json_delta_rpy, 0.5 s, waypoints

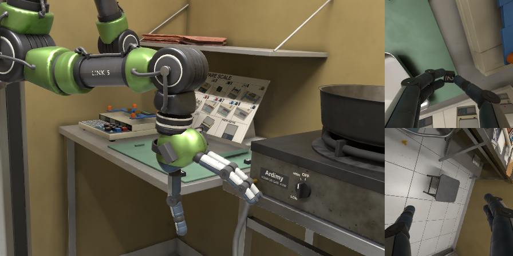R 334 -397 150, 48 -34 -81, 66 -47 59, 126, tips 0 -75 146, 12 74 147, -12 74 147. L 398 667 84, 1 8 -100, -5 100 7, 15, tips 0 17 145, 12 -15 146, -12 -15 146. Base. Camera 185 -1006 423, 17 96 -21, 99 -16 5

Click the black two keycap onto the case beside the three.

{"right": {"position": {"x": 0.1, "y": 0.0, "z": 0.1}, "rotation": {"roll": 0.0, "pitch": -0.1, "yaw": 0.0}, "thumb": {"thumb_x": 0.0, "thumb_y": 0.1, "thumb_z": 0.0}, "index": {"index_x": 0.0, "index_y": -0.1, "index_z": 0.1}, "middle": {"middle_x": 0.0, "middle_y": -0.1, "middle_z": 0.0}}, "left": {"position": {"x": -42.8, "y": 14.8, "z": 14.1}, "rotation": {"roll": -2.8, "pitch": -0.8, "yaw": 55.2}, "grip": 0.00, "thumb": {"thumb_x": 0.0, "thumb_y": -7.1, "thumb_z": -2.7}, "index": {"index_x": 0.0, "index_y": 5.6, "index_z": -1.8}, "middle": {"middle_x": 0.0, "middle_y": 7.0, "middle_z": -2.0}}, "base": {"forward": 0.0, "left": 0.2, "turn_left": 0.0}}
